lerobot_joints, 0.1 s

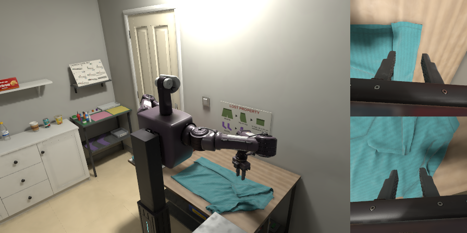R joints 96 69 -116 121 -71 -9 158, 370 -288 178, 1 0 -100, -30 -95 0, 36. L joints 95 54 -119 115 -49 -21 54, 479 191 171, 34 -10 -93, 94 0 35, 44. Torso joints 848. Base. Camera -697 -884 1100, 63 68 -39, 71 -70 -7
{"right_j1.pos": 96.4, "right_j2.pos": 69.2, "right_j3.pos": -115.7, "right_j4.pos": 121.3, "right_j5.pos": -71.5, "right_j6.pos": -8.6, "right_j7.pos": 157.8, "right_grip.pos": 33, "left_j1.pos": 95.4, "left_j2.pos": 53.6, "left_j3.pos": -119.2, "left_j4.pos": 115.3, "left_j5.pos": -49.4, "left_j6.pos": -21.5, "left_j7.pos": 53.7, "left_grip.pos": 40, "t1.pos": 848.0, "forward.pos": 0.0, "left.pos": 0.0, "turn_left.pos": 0.0}

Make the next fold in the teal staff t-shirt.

{"right_j1.pos": 96.2, "right_j2.pos": 72.6, "right_j3.pos": -116.5, "right_j4.pos": 122.6, "right_j5.pos": -71.1, "right_j6.pos": -9.7, "right_j7.pos": 147.6, "right_grip.pos": 40, "left_j1.pos": 94.6, "left_j2.pos": 54.9, "left_j3.pos": -119.5, "left_j4.pos": 118.0, "left_j5.pos": -51.0, "left_j6.pos": -22.1, "left_j7.pos": 55.1, "left_grip.pos": 40, "t1.pos": 848.0, "forward.pos": -0.1, "left.pos": 0.0, "turn_left.pos": 0.0}
